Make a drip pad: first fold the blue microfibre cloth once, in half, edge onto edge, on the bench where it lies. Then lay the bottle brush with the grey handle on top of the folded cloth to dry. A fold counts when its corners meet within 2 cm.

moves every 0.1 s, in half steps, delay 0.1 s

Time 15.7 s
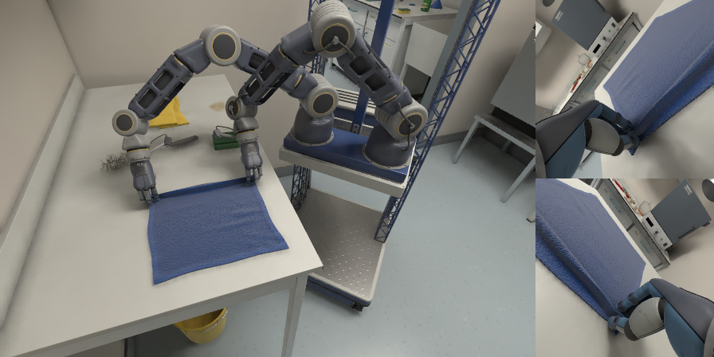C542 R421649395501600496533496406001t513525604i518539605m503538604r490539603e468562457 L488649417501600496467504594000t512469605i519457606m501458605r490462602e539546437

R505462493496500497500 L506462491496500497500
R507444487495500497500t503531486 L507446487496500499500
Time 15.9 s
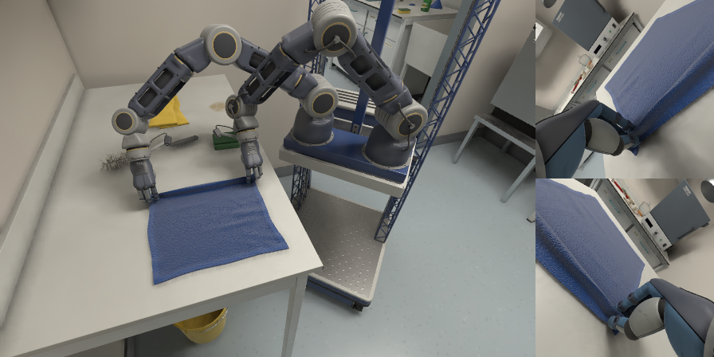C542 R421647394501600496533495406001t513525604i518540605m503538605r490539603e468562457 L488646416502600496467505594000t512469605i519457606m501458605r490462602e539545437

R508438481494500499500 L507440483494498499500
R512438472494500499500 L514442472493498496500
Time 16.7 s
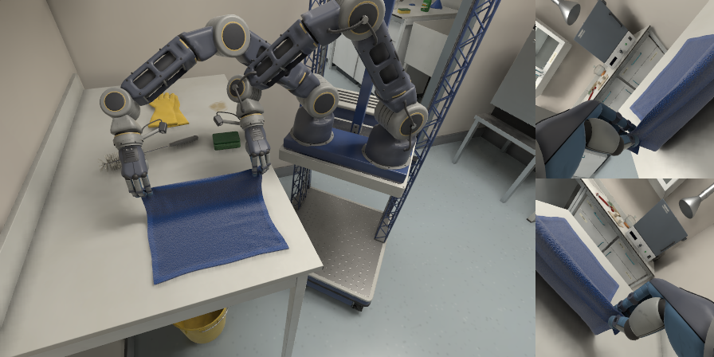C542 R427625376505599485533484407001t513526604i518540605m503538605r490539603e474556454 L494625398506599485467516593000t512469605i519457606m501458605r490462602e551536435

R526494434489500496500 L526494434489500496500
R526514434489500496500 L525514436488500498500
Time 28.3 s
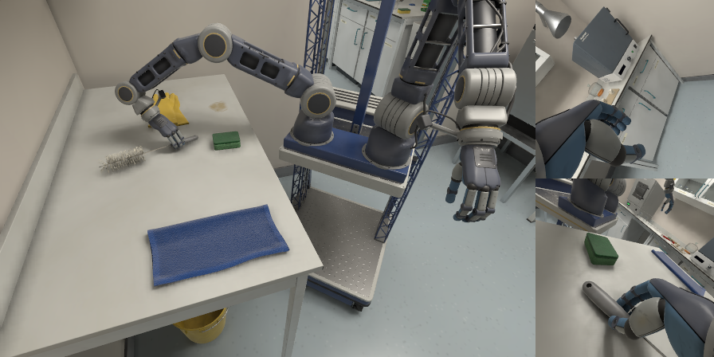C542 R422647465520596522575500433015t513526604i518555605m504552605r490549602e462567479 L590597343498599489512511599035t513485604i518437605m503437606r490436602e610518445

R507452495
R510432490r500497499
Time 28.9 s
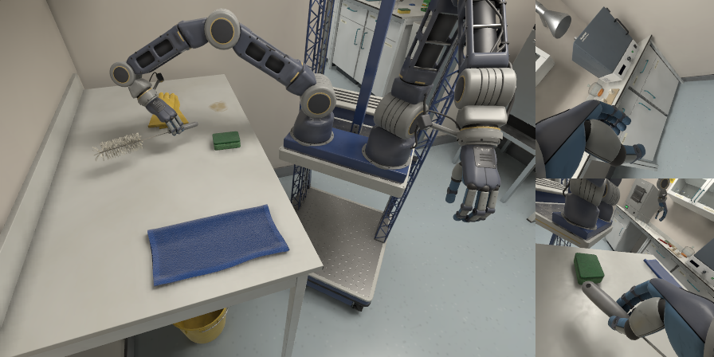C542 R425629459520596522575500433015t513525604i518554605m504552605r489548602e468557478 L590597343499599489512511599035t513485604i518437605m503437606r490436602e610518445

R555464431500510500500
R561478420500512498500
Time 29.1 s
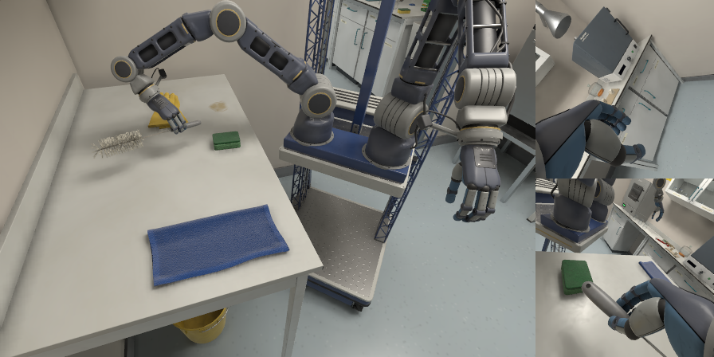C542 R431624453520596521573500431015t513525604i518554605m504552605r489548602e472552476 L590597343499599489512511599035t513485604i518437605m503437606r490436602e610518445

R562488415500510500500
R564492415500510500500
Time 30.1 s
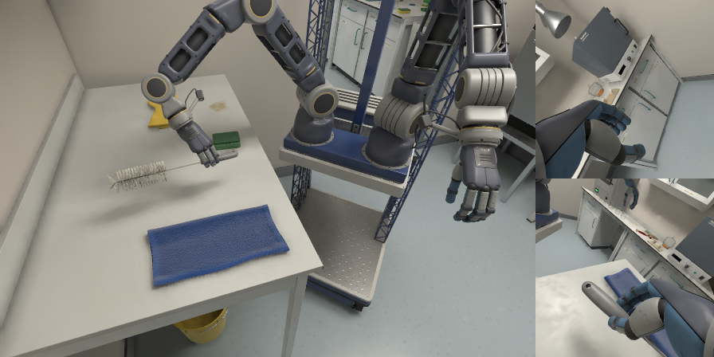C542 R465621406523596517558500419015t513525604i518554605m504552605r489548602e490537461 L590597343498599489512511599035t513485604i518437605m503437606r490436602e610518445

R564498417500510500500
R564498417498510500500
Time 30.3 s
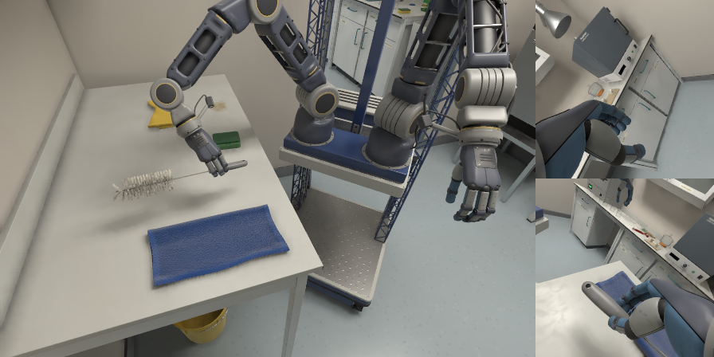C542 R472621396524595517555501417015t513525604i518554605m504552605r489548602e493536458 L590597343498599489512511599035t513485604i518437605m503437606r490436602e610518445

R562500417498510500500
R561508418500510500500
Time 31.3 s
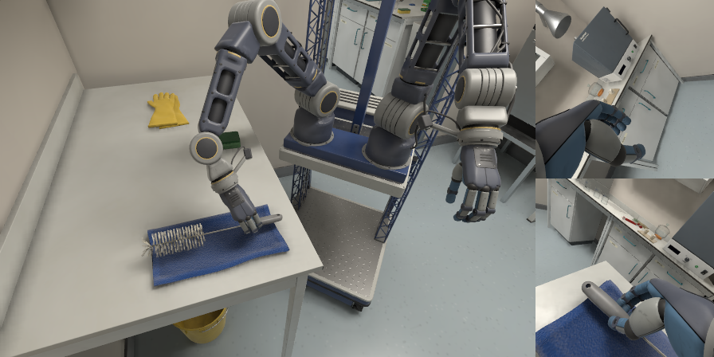C542 R493640366526596514546500411015t513525604i518554605m504552605r489548602e493544439 L590597343498599489512511599035t513485604i518437605m503437606r490436602e610518446

R500530500
R500518502500500502500e498508489
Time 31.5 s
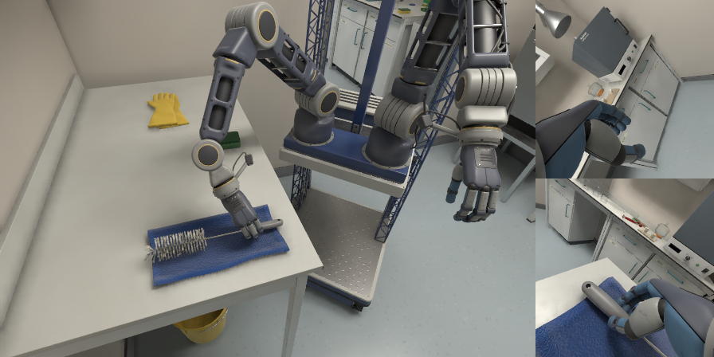C542 R494644366527595513545500411015t513525604i518554605m504552605r489548602e491546438 L590597343498599489512511599035t513485604i518437605m503437606r490436602e610518446

hold
hold
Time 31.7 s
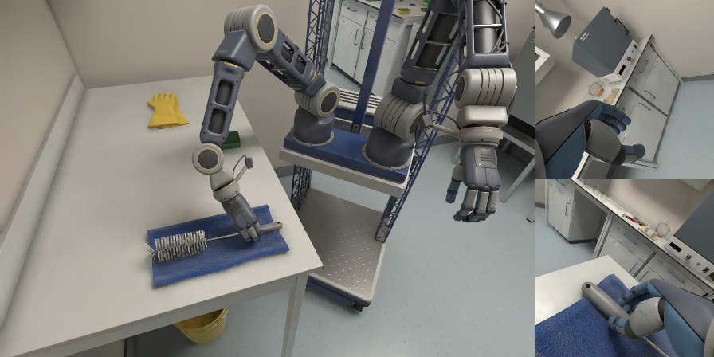C542 R494645366526596513545500411015t513525604i518554605m504552605r489548602e491547437 L590597343498599489512511599035t513485604i518437605m503437606r490436602e610518446

hold
Rt500509497i500494498m500497498r500499499
Rt500499500i500499500m500499500r500499500
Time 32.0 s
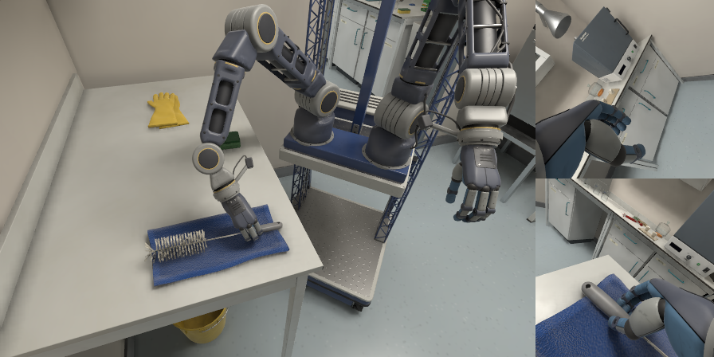C542 R494645366526596513545500411015t513525604i518554605m504552605r489548602e491547437 L590597343498599489512511599035t513485604i518437605m503437606r490436602e610518445

Rt500498500i500502500m500502500r500502500
Rt500497500i500505500m500505500r500505500
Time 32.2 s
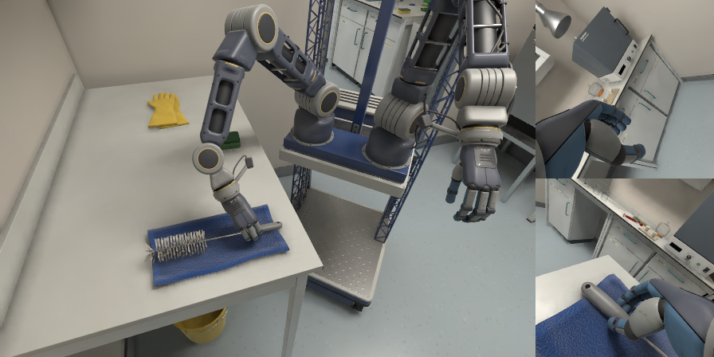C542 R494645366526596513545500411018t513523604i518554605m504553605r489548602e491547437 L590597343498599489512511599035t513485604i518437605m503437606r490436602e610518445

Rt500491500i500511500m500509500r500517500
Rt500489500i500513500m500511500r500515500
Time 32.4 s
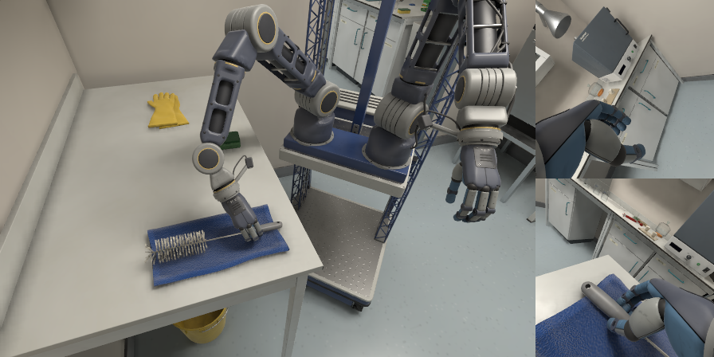C542 R494645366526596513545500411022t513522604i518558605m504555605r489552602e491547437 L590597343498599489512511599035t513485604i518437605m503437606r490436602e610518445

Rt500493500i500507500
Ri500501500r500504500
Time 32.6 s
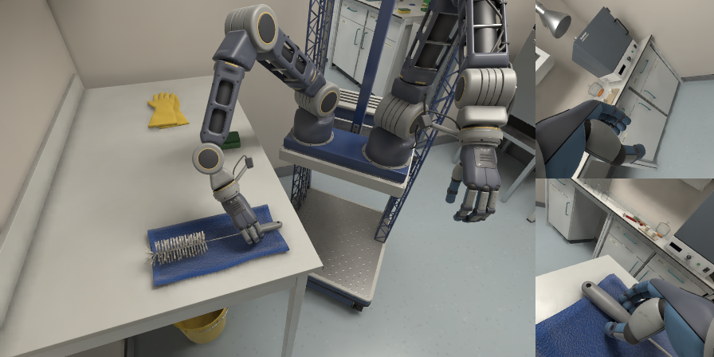C542 R494645366526596513545500411037t513515604i518566605m504563605r489563602e491547437 L590597343498599489512511599035t513485604i518437605m503437606r490436602e610518445

hold
Rr500501500
R502494502t500498500i500502500m500503500r500503500
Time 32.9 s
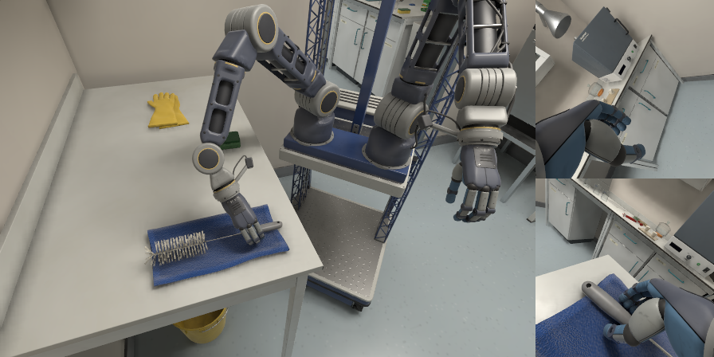C542 R494645366526596513545500411039t513513604i518566605m504565605r489565602e491547437 L590597343498599489512511599035t513485604i518437605m503437606r490436602e610518445

R500490502
R500478500t500498500
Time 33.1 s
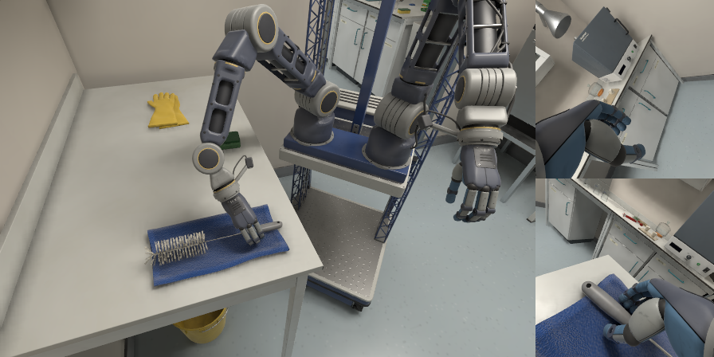C542 R494645366526596513545500411040t513513604i518566605m504566605r489566602e491547437 L590597343498599489512511599035t513485604i518437605m503437606r490436602e610518445

R500462500
R502446502
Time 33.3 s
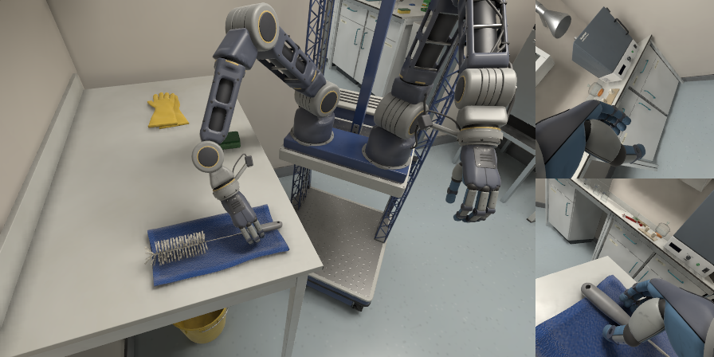C542 R494643366526596513545500411043t513512604i518567605m504568605r489568602e492546438 L590597343498599489512511599035t513485604i518437605m503437606r490436602e610518445

R503434507
R505428513
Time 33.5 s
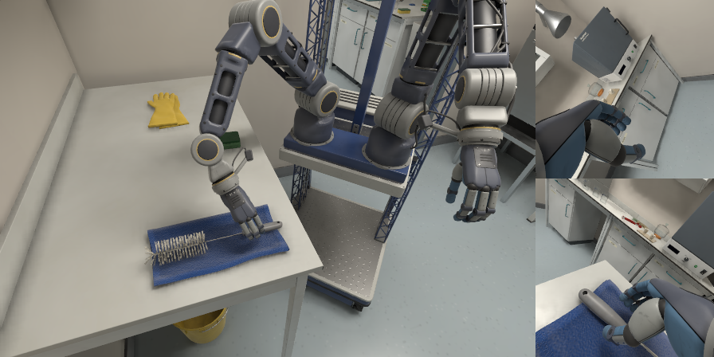C542 R494638366526596513545500411044t513511604i518568605m504568605r489568602e494543439 L590597343498599489512511599035t513485604i518437605m503437606r490436602e610518445

R510424522
R516424534
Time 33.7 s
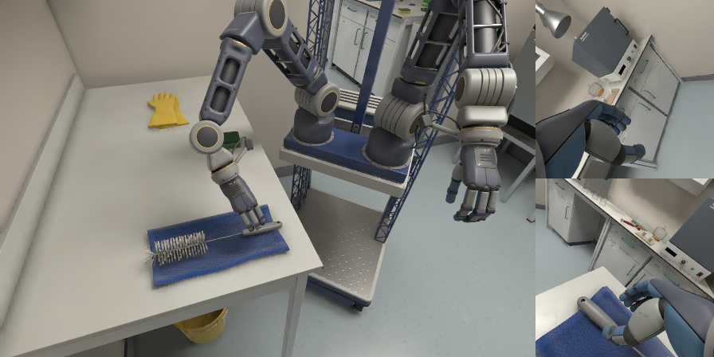C542 R494630367526596513545500411044t513511604i518568605m504568605r489568602e498539442 L590597343498599489512511599035t513485604i518437605m503437606r490436602e610518445

R518426540
R516434540
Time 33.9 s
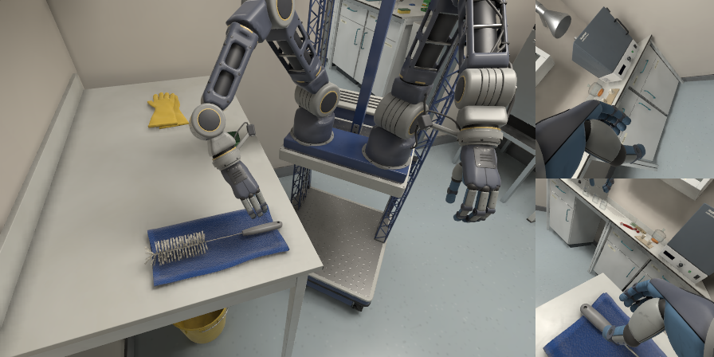C542 R495622371525596513545500411044t513511604i518568605m504568605r489568602e502535447 L590597343498599489512511599035t513485604i518437605m503437606r490436602e610518445

R514448533
R510466522
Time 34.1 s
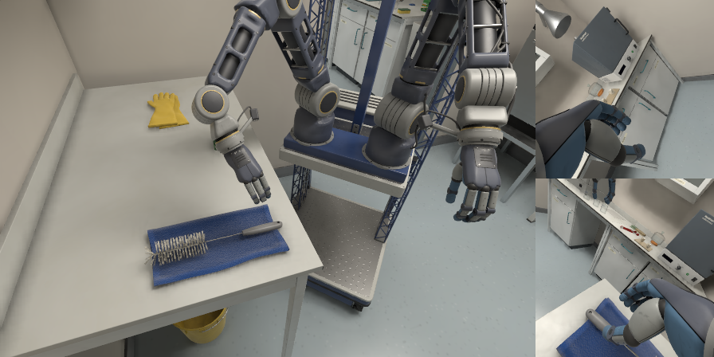C542 R497615375526596513545500411044t513511604i518568605m504568605r489568602e507530451 L590597343498599489512511599035t513485604i518437605m503437606r490436602e610518445

R506484511
hold
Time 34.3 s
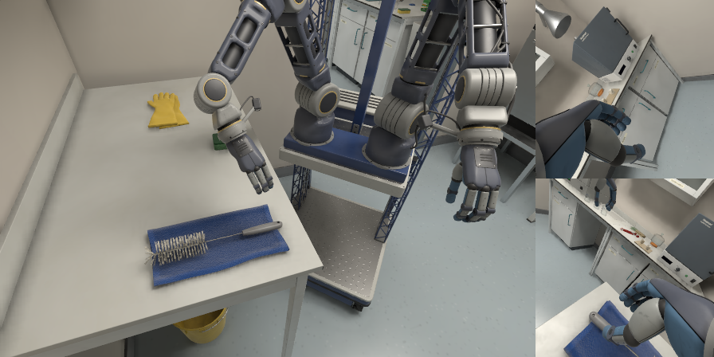C542 R498611377526596513545500411044t513511604i518568605m504568605r489568602e509528454 L590597343498599489512511599035t513485604i518437605m503437606r490436602e609518445

hold
hold
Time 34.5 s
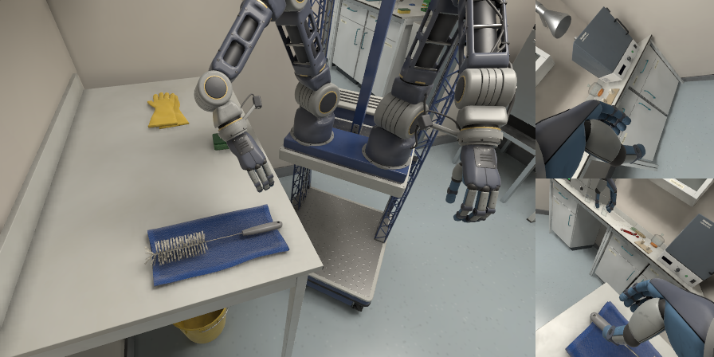C542 R499610378526596513545500411044t513511604i518568605m504568605r489568602e510528454 L590597343498599489512511599035t513485604i518437605m503437606r490436602e609518445

hold
hold
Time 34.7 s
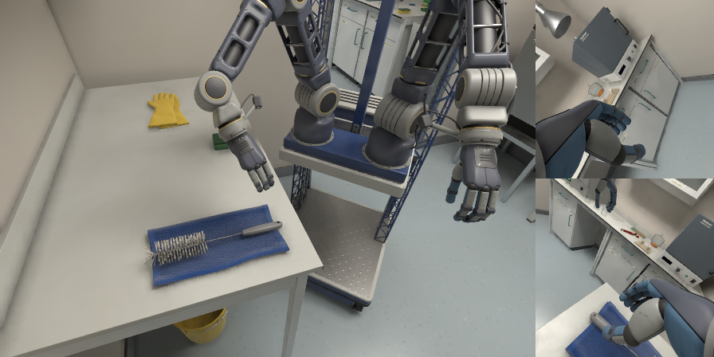C542 R499610378526596513545500411044t513511604i518568605m504568605r489568602e510528454 L590597343498599489512511599035t513485604i518437605m503437606r490436602e609518445

hold
hold
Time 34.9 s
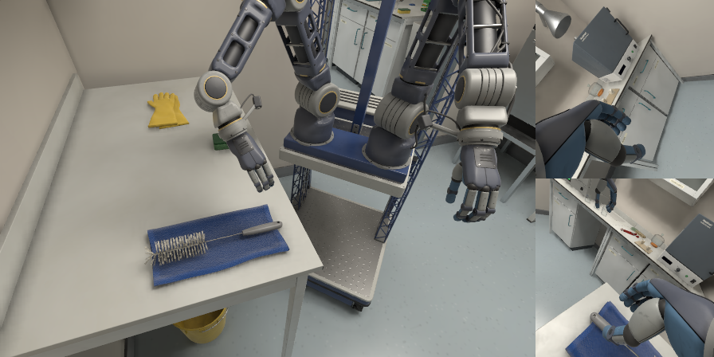C542 R499610378526596513545500411044t513511604i518568605m504568605r489568602e510528454 L590597343498599489512511599035t513485604i518437605m503437606r490436602e609518445

hold
hold
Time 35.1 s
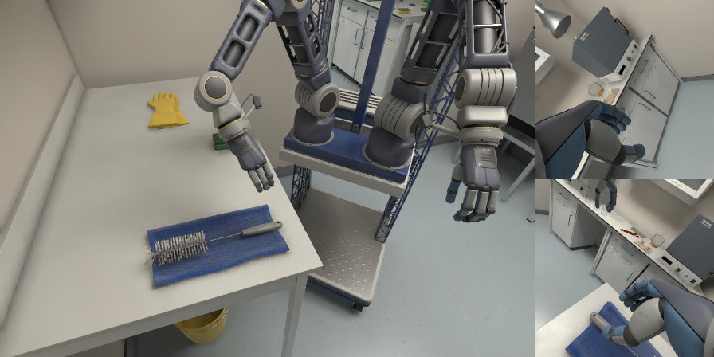C542 R499610378526596513545500411044t513511604i518568605m504568605r489568602e510528454 L590597343498599489512511599035t513485604i518437605m503437606r490436602e609518445

done
